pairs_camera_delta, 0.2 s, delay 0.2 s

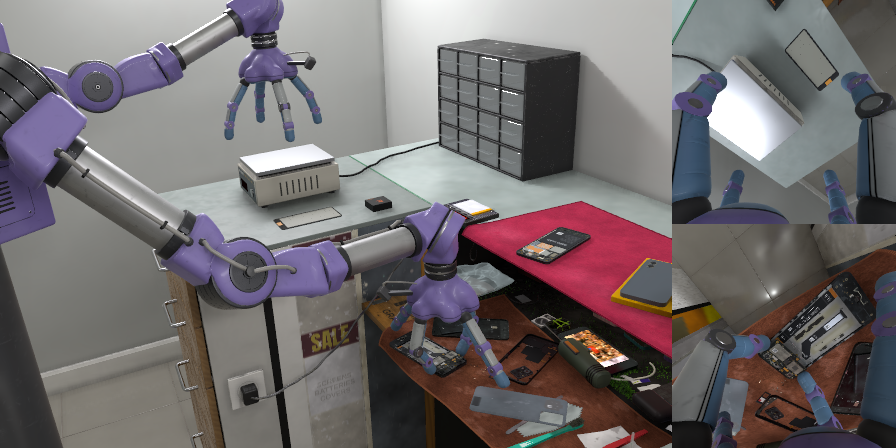R 214 259 1251, 11 93 36, 79 -30 53, 64, tips 0 -40 179, 141 0 161, 0 43 179, -140 0 163. L -147 -235 1521, 8 92 39, 40 33 -86, 195, tips 0 110 179, 110 0 179, 0 -110 179, -110 0 179. Camera 763, -8 -92 -39

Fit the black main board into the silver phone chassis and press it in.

R: grip=+15 thumb thumb_x=+0 thumb_y=-9 thumb_z=+0 index index_x=+3 index_y=+0 index_z=-2 middle middle_x=+0 middle_y=+6 middle_z=+0 ring ring_x=-3 ring_y=+0 ring_z=-4 | L: position x=+0 y=+0 z=+0
